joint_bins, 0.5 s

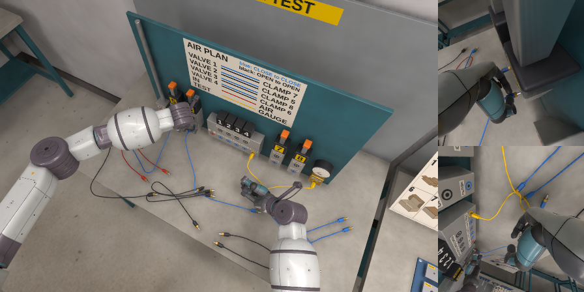R joints 91 54 -60 85 115 -63 118, 832 -206 927, 20 98 -3, 0 -3 -100, 9, tips 24 37 133, 26 79 136, 9 55 93. L joints 114 21 -85 64 62 -93 140, 960 115 870, 24 -33 -91, 2 -94 34, 0, tips 24 -44 133, 28 -71 136, 9 -56 78. Torso joints 377. Base. Camera 468 -347 1949, 40 25 -88, 49 -87 -3

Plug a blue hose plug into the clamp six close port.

128 128 128 128 128 128 128 19 128 128 128 128 128 128 128 128 128 128 127 128 127 128 128 128 0 128 128 128 128 128 128 128 128 128 128 128 128 128
